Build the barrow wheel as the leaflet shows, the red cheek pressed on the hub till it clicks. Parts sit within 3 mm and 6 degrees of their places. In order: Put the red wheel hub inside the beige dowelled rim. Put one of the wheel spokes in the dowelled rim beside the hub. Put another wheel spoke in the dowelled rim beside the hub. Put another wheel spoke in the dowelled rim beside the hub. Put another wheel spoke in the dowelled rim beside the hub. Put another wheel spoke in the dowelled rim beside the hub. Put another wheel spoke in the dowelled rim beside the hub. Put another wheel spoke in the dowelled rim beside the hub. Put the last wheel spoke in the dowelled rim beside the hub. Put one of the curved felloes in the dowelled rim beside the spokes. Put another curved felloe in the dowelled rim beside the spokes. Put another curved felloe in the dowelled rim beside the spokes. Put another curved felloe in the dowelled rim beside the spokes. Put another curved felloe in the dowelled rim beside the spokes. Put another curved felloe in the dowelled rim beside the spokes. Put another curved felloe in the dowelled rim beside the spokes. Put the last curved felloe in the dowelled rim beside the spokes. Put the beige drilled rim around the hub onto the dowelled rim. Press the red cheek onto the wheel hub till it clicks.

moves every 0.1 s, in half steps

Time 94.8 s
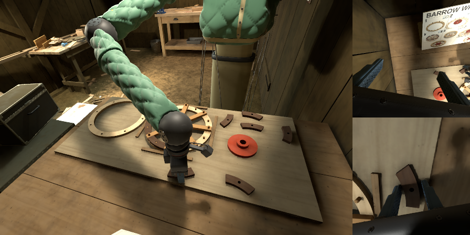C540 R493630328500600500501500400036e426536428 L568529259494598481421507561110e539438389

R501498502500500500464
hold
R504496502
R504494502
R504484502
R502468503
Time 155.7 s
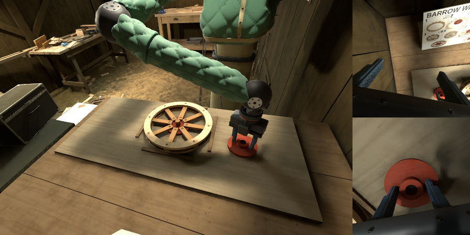C540 R552627354500600500578500437046e449523408 L568529259494598481421507561110e539438389

R499496503500500500460
R501496502500500500490
R501496502500500500490
R501496502500500500490
R499484503
R498470504
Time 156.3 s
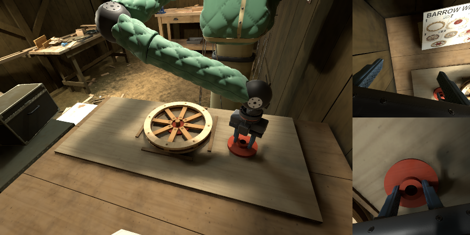C540 R552626354500600500578500437043e449523408 L568529259494598481421507561110e539438389

R491448508
R481436515
R462444523
R443466534
R421484544
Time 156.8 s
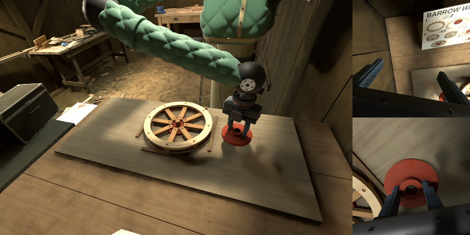C540 R544614359500600500578500437043e439515412 L568529259494598481421507561110e539438389

R405494552e423484557
R398498559
R396496560
R394498562
R394498562
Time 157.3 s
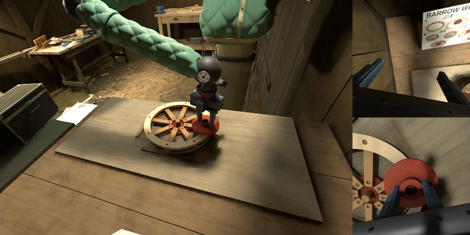C540 R516613374500600499578499437043e415510432 L568529259494598481421507561110e539438389

R401496557
R408498553e442488578
R427502542e458488560
R446504531e471500546
R466508521e483504528
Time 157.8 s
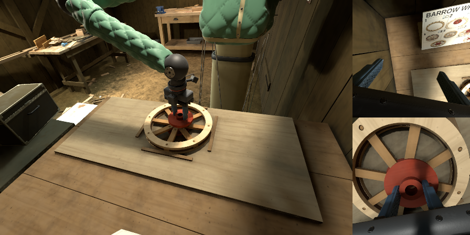C540 R493614386500600500578500437043e400507453 L567529259494598481421507561110e539439389

R482508512e493510514
Re499510503
R501498502
hold
hold
hold
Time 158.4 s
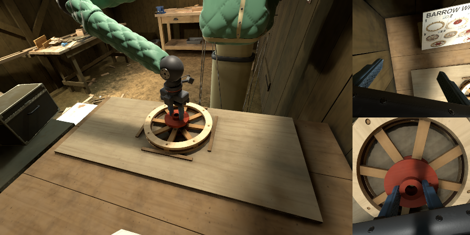C540 R490616388500600500578500437043e398507455 L567529259494598481421507561110e539439389

hold
R506496501
hold
R504498499
hold
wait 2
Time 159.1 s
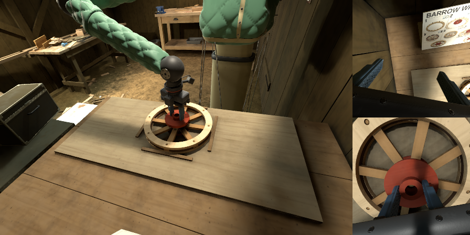C540 R491616387500600500578500437043e399507455 L568529259494598481421507561110e539439389

R504500502
R504502502
R503504501
R503506501
R504508502
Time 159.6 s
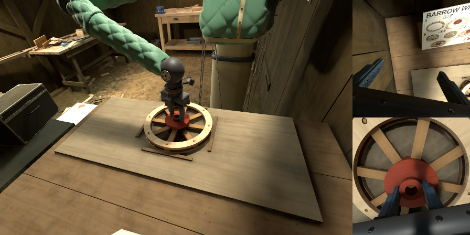C540 R491618387500600500578500437043e399508455 L568529259494598481421507561110e539439389

R502506503
R501506502
R501506502
R504506502
R504506502
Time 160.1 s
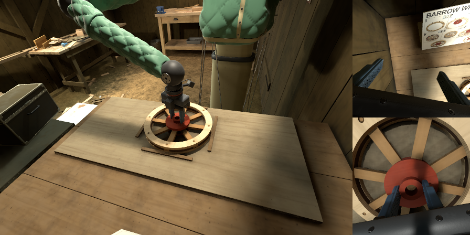C540 R491620388500600500578500437043e399510454 L568529259494598481421507561110e539439389

R503506501
R501506502
hold
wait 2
R501496502
R501492502
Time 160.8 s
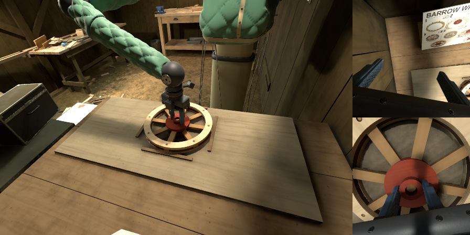C540 R491621387500600500578500437043e399511454 L568529259494598481421507561110e539439389

R503490501
hold
hold
hold
R504498502
R504502502500500500515
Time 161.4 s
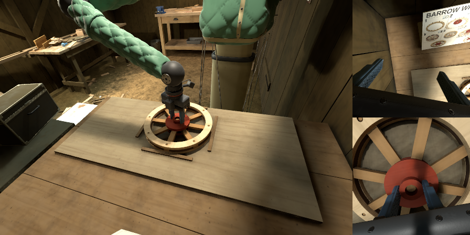C540 R491621387500600500578500437043e399511454 L568529259494598481421507561110e539439389

hold
hold
hold
R501496502500500500540
R501486502500500500540
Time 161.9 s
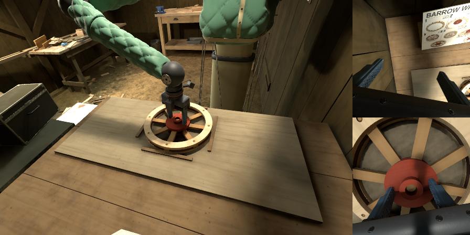C540 R491621388500600500578500437079e399511454 L568529259494598481421507561110e539439389

R503470501500500500531
R501442502e497470502
R499418506e493452507
R487398513e483444526
R471392525
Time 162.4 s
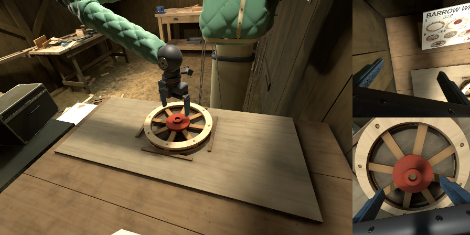C540 R489604389500600500578500437110e396500459 L568529259494598481421507561110e539439389

R450400536
R433420547
R423454554e464478594
R420482556
R431496549501500502500
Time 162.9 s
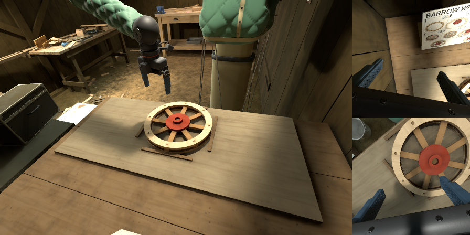C540 R471587401501600499578499437110e386491485 L567528260494598481421507561110e539438389

R446500539
R465496526
R480496516
R491498508
hold
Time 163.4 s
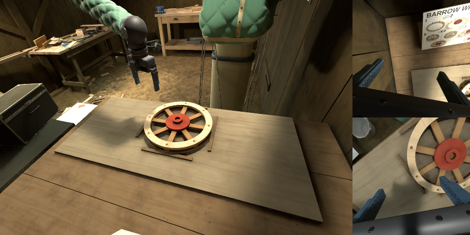C540 R461587407500600500578500437110e383492498 L568529259494598481421507561110e540439388

hold
R504496502
hold
hold
hold
